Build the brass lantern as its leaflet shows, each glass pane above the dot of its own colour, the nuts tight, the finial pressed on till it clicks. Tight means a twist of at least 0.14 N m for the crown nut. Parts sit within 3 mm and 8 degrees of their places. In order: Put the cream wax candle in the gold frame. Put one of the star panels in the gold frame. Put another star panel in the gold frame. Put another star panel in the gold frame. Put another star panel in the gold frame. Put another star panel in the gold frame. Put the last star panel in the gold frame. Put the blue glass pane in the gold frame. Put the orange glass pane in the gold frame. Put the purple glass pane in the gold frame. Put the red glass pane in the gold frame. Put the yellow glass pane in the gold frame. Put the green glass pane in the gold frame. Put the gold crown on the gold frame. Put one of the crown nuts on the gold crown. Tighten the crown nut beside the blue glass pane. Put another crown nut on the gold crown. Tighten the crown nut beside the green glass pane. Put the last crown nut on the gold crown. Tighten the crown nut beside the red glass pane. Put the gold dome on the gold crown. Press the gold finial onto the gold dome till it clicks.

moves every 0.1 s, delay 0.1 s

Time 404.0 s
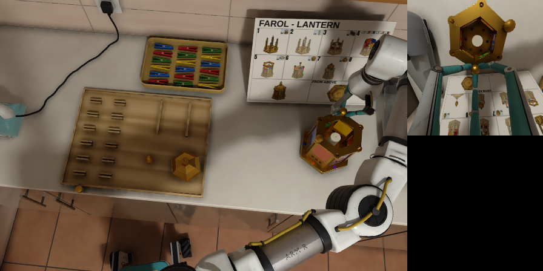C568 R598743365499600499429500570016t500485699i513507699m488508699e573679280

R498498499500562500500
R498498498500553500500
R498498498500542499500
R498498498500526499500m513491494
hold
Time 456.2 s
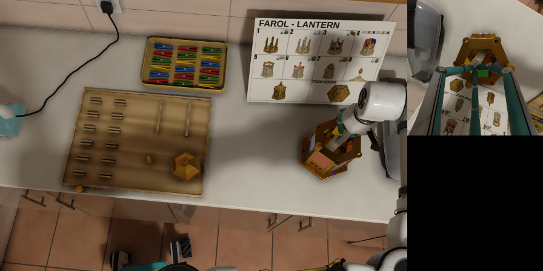C568 R597744344510599510401509514006t500490700i508505699m492505699e582668249

R500512501
R501515501
R500516501
R500514501
R500510500
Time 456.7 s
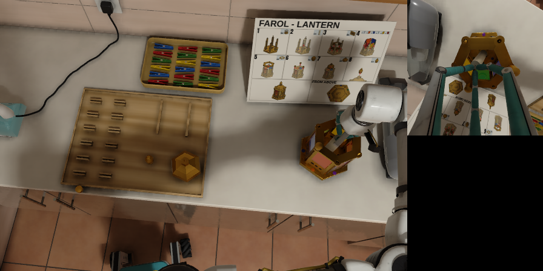C568 R597749345510599510401509514006t500490700i508505699m492505699e582669250

R500506500
R500504499
R499505499
hold
hold
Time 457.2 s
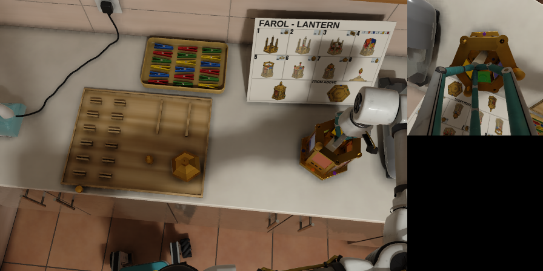C568 R598752345510599511401508514005t500490700i508504699m493504699e582669251

hold
R500502499
R499502499499500500500
R498502498498500501500
R497502497
R496502497497500502500
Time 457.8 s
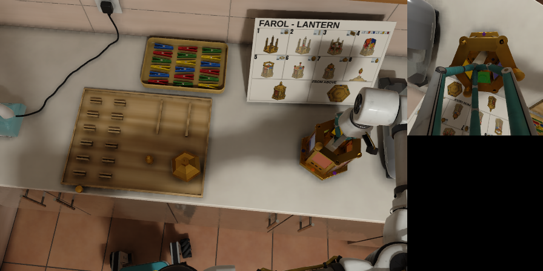C568 R597752345509599510401508514004t500490700i507504699m493504699e582669251

R496502496497500502500
R496502496496500502500
R496502496496500502500
R496502496497500502500
R496502495497500502500
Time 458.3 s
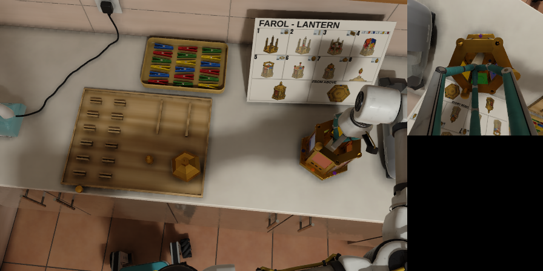C568 R596752343506600506401505514004t500490700i506504698m492504699e582670252

R496502495497500502500
R496502496497500502500
R496502497
R496502497498499502500
hold
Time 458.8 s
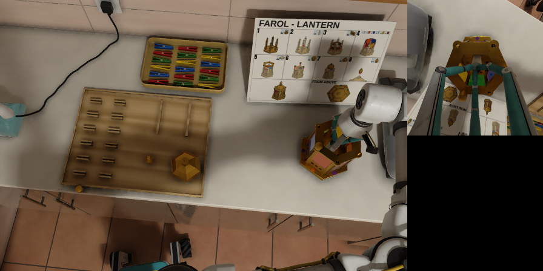C568 R595752342504600503401503514006t500490699i508504699m492504699e582670253

hold
hold
hold
hold
hold
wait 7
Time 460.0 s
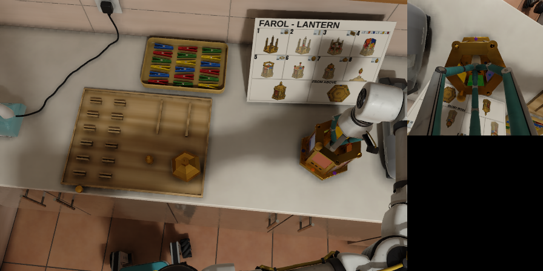C568 R594752341502600502401502513005t500490699i507504699m492504699e582671254

hold
hold
hold
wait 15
R499496499
R499489499
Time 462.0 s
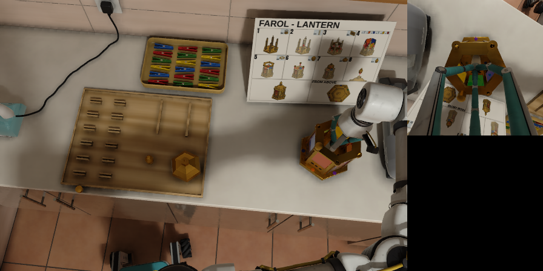C568 R594752341502600502401502513005t500490699i507504699m492504699e582671254

R499481499500497500500
R499474499500494500500
R498472498499489500500
R498472499498486501500
R499473499498484501500
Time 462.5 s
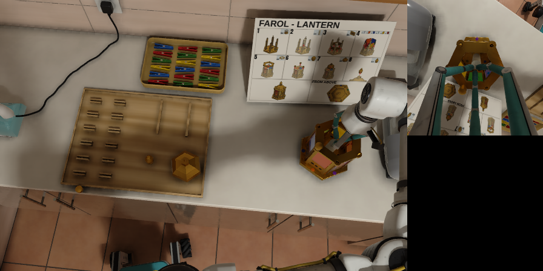C568 R595745341502600501400502505006t500490700i508505699m492505699e582670254

R498474499498483501500
R494475498498483501500
R486478497499483501500t500498500i502501500m498501500
R469483495499481500500
R452488493499479500500t500498500i502501500m498501500e501500493
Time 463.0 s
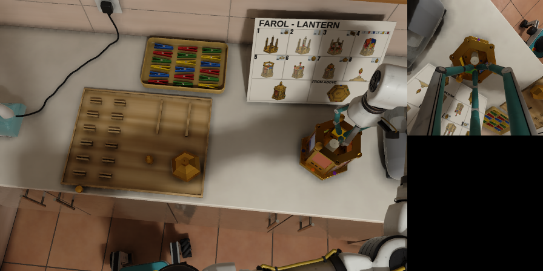C568 R593735340500600499402500480009t500489700i509505699m491505700e582670254

R438490491500478500500t500497500i503502500m497502500e502500492
R433491490500477500500
R431492489500477501500t500496500i503502500m496502500
R430494489499476501500m498501500
R430498489499476501500t500498500i502501500m498501500
